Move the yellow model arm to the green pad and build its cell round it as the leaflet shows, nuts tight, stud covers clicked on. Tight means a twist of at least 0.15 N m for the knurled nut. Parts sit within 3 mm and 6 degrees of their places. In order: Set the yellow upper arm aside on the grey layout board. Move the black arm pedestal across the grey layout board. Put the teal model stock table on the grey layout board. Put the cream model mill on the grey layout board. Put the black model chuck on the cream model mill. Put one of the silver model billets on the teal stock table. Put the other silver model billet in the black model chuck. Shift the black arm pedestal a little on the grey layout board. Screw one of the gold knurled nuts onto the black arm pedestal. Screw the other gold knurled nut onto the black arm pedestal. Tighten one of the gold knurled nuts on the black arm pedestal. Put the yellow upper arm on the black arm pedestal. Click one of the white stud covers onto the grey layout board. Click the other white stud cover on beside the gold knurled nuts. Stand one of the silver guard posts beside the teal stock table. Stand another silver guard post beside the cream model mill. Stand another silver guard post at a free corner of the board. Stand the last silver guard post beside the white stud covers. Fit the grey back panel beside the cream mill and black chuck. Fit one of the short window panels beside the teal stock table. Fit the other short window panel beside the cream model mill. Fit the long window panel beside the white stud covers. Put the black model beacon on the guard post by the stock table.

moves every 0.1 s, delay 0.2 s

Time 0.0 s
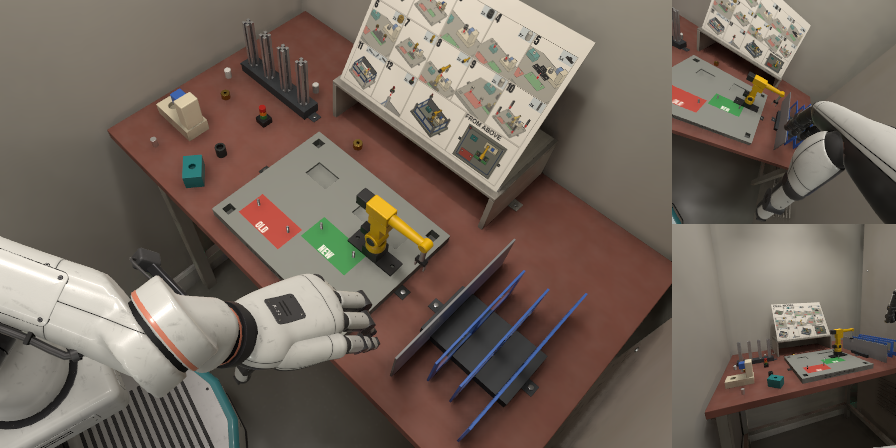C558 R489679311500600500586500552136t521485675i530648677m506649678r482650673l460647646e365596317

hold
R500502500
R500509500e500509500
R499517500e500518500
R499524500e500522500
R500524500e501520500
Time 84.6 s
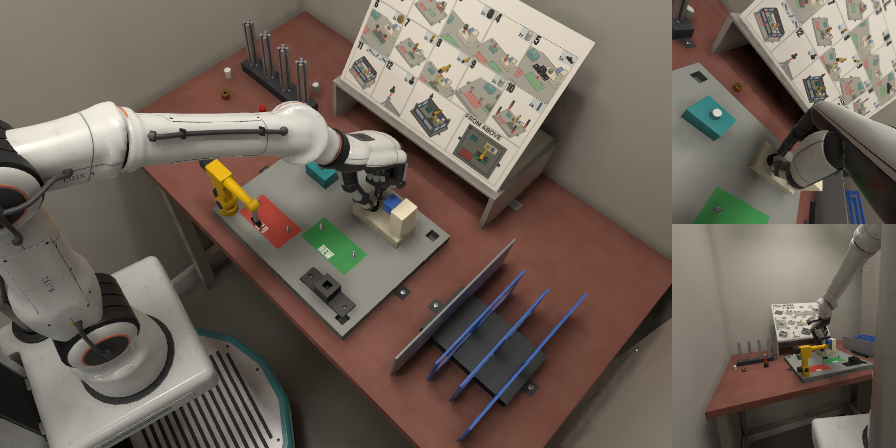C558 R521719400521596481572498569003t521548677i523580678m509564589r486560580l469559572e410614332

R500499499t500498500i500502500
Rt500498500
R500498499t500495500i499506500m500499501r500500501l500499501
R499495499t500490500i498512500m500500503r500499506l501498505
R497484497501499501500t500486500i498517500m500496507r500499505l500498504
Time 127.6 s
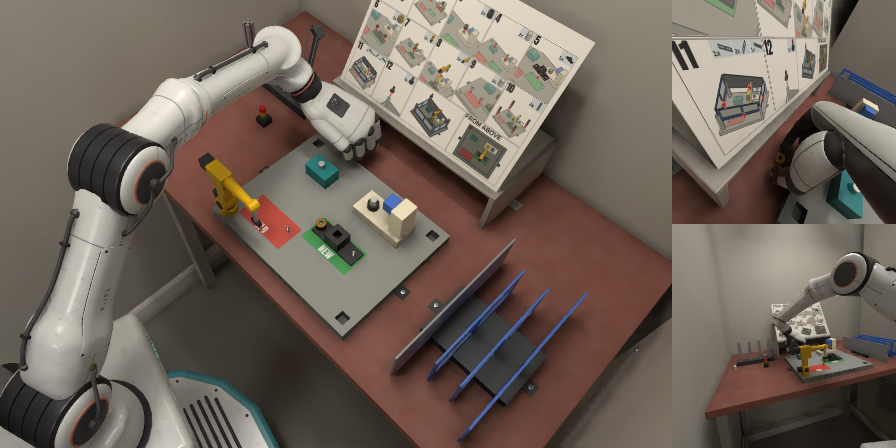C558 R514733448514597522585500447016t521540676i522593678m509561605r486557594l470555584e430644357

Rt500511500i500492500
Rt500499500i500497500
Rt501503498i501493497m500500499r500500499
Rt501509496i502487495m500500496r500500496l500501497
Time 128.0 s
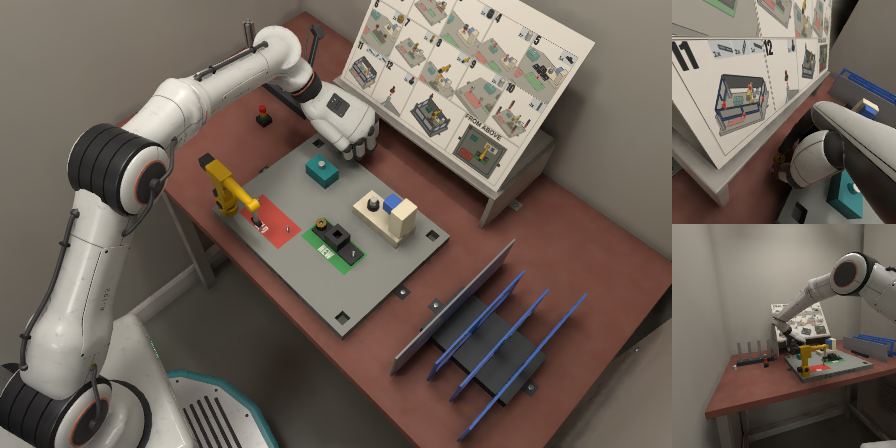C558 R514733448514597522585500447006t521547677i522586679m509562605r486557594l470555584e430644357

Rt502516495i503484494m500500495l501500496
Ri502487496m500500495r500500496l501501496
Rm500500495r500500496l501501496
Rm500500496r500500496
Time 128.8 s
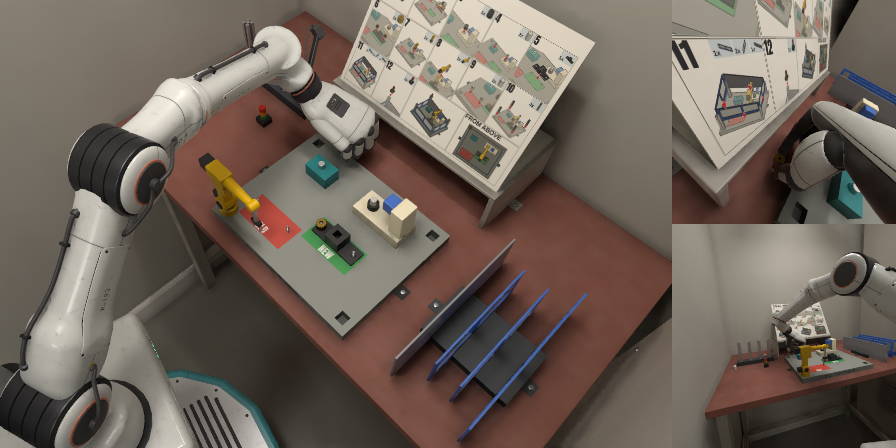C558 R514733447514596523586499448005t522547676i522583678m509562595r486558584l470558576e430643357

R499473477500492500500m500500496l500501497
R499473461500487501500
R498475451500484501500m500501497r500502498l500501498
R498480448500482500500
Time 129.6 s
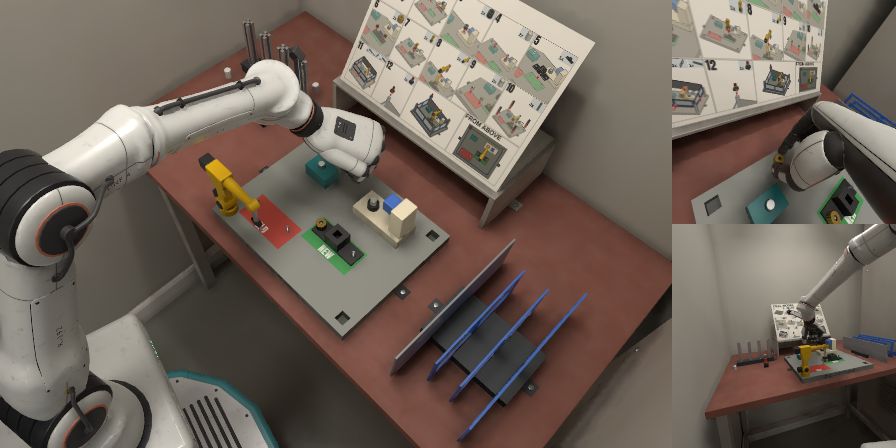C558 R512715413502596527600499493006t521546676i522583678m509564589r486560580l469559572e418618320

R499488461499485501500
R499489466499486501500
R499490467500487500500
R499492467500488500500
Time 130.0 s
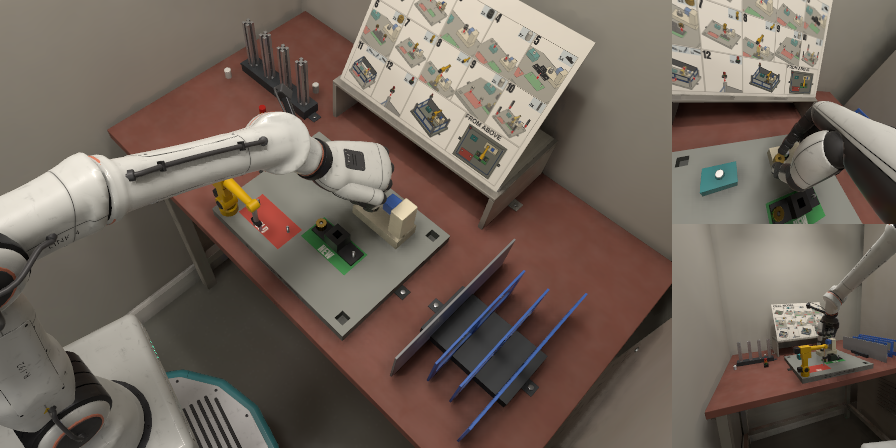C558 R512711398497596526599499515006t521546676i522583678m509564589r486560580l469559572e410614305

R499493468499488501500
R499493468499488501500
R499501470500488500500
R499514470500488500500
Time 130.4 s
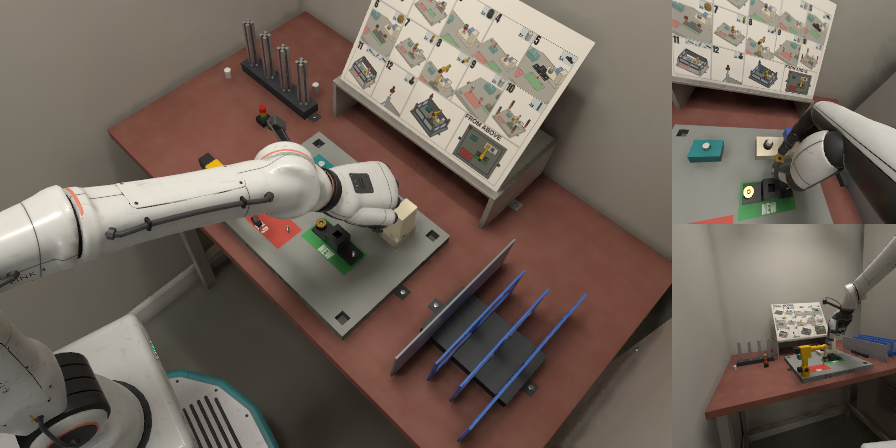C558 R511707383492597525594499535006t521546676i522583678m509564589r486560580l469559572e404613299

R499524474500489501500
R500525484500492501500
R500522494
R499512499
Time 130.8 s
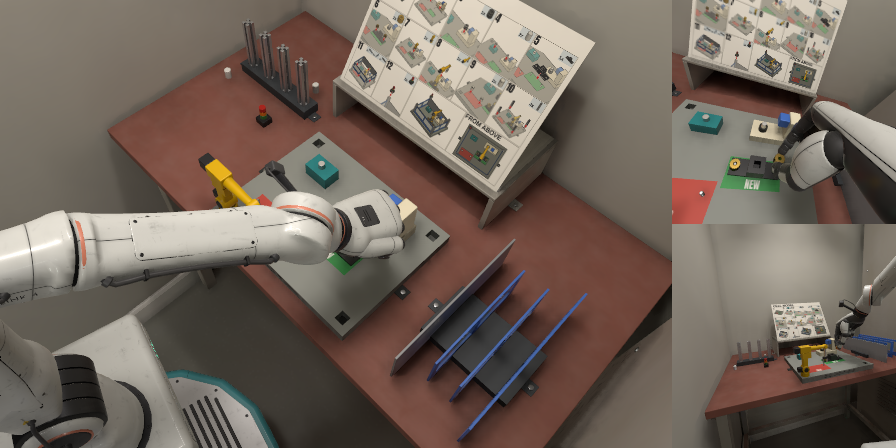C558 R511717374488596524588499547006t521546676i522583678m509564589r486560580l469559572e405614299

R499503499
hold
hold
R500499500500499500500
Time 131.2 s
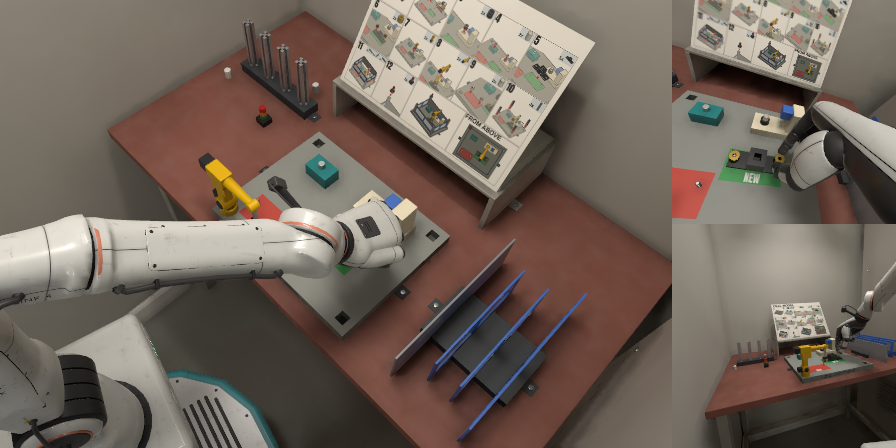C558 R511719374488597523588499547006t521546676i522583678m509564589r486560580l469559572e407614300

hold
hold
hold
hold
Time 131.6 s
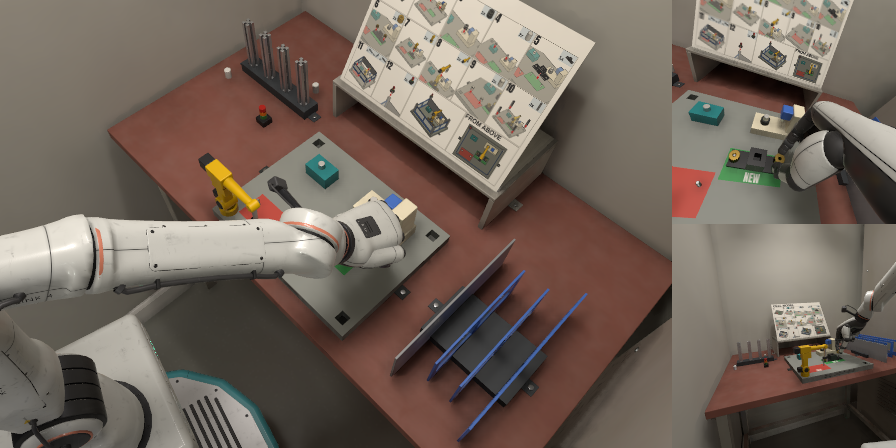C558 R511719374488597523588499548006t521546676i522583678m509564589r486560580l469559572e407614300

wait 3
R499500500
hold
Rt502516496i502487496r500501499
hold
hold
R500500499
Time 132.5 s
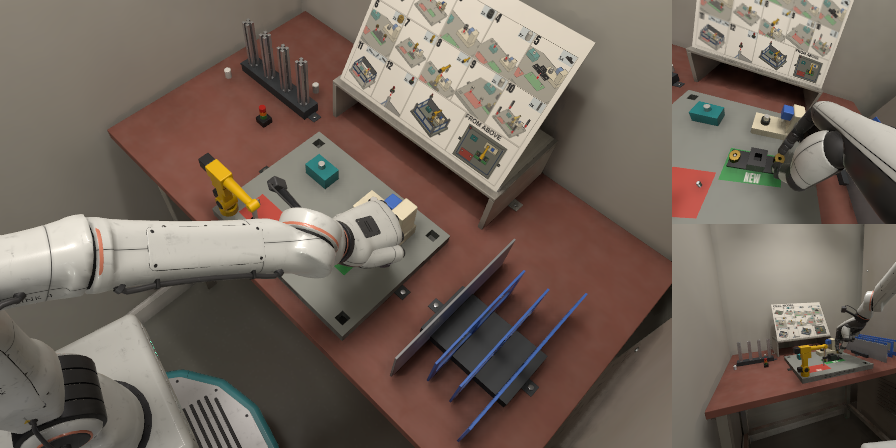C558 R510719374488597523588499548005t521547676i522584678m509564589r486561579l469559572e407614300

R501503499500500499500
R502505500
R501505500
R501504499
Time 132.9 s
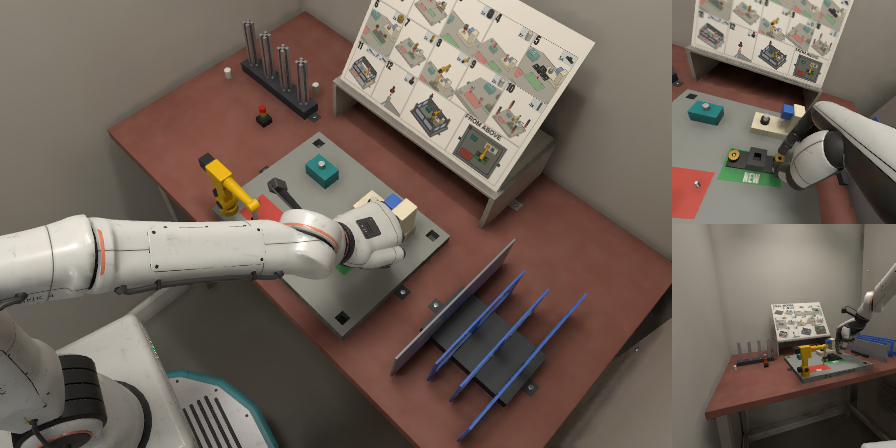C558 R511721374489597523588499548005t521547676i522584678m509564589r486561579l469559572e408614300

R501505499501500499500
R501505499
R500505499
R499505500
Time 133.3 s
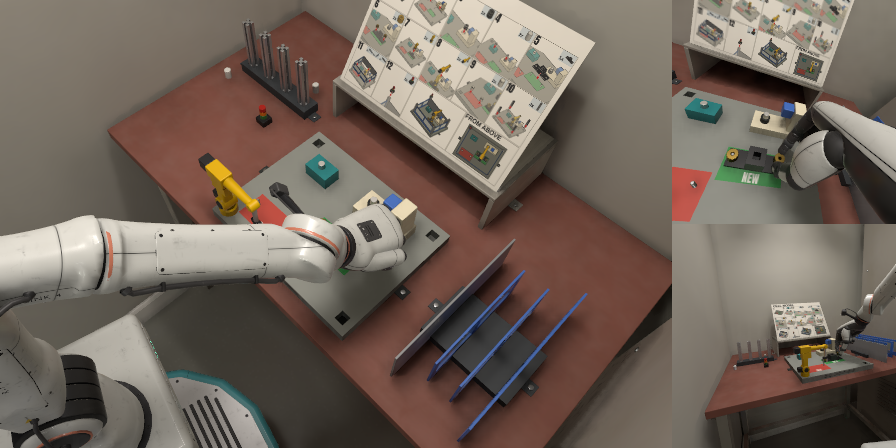C558 R512723374489597524588498548005t522547676i522584678m509563589r486561579l469559572e409614301

R499507500
R500505500
R500503500
R500502500
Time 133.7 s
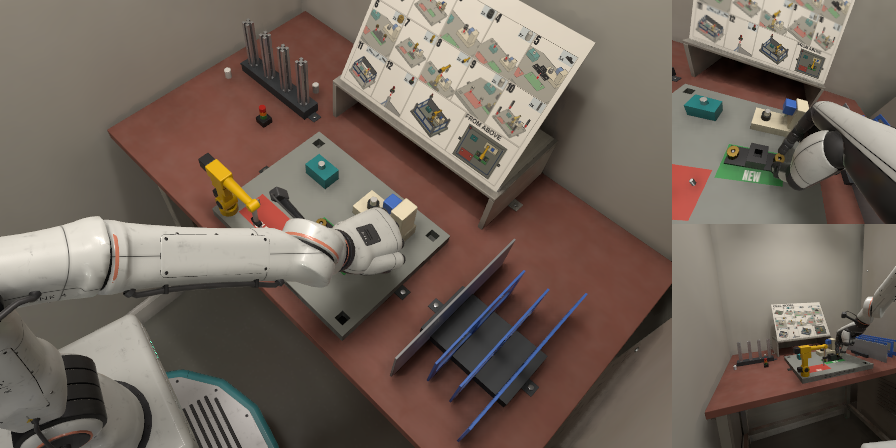C558 R512725374489597524588498548006t522547676i522584678m509563589r486561579l469559572e410614301

R500499500
hold
hold
hold
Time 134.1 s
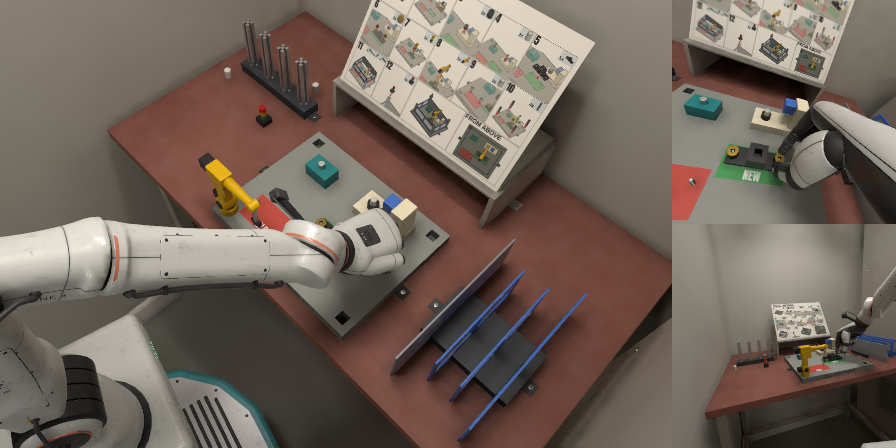C558 R512725374489597524588498548006t522546677i522584678m509563589r486561579l469559572e410614301

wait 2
Rt501513496i502488496
R500499500t501505499i501495499
Rt500499500i500501500
Rt500499500
Rt500499500i499502500
R500500500499499499500t500498500i499502500
R499501501493493496500i499502500
R498502503488486492500i500502500
R497501504486483490500i500502500m500498504r500499502l501498503
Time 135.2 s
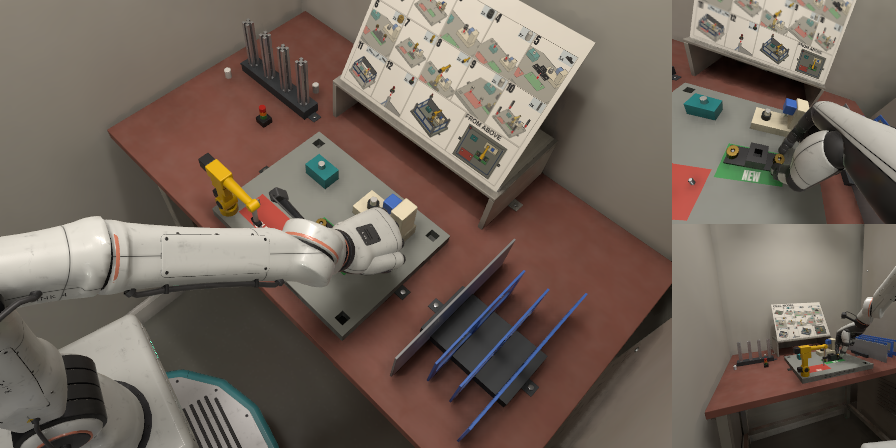C558 R512726374491598519585498552011t522543677i522587678m509563589r486561579l469559572e410614301

R496502505487485490500t500501500m500499506r500498505l500498505
R497500513492491494500m500497508r500495507l501497509
R497500519498497498500m500500509r500498509
R488499505l501500504
